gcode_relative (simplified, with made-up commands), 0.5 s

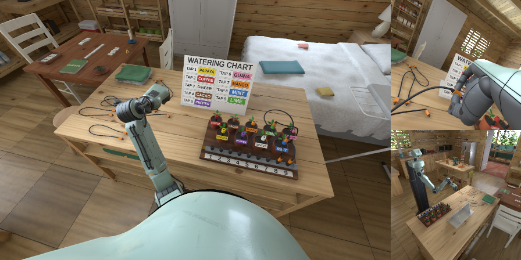R 617 324 1025, 44 7 -89, 88 -22 42, 1, tips 22 42 128, 25 69 130, 8 54 76, -13 52 67. Base. Camera 102 19 1548, 59 15 -79, 25 -97 0

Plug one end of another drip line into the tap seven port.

G91 G1 X-13.0 Y-7.3 Z61.3 A14.2 B-6.0 C-13.4 S0.0
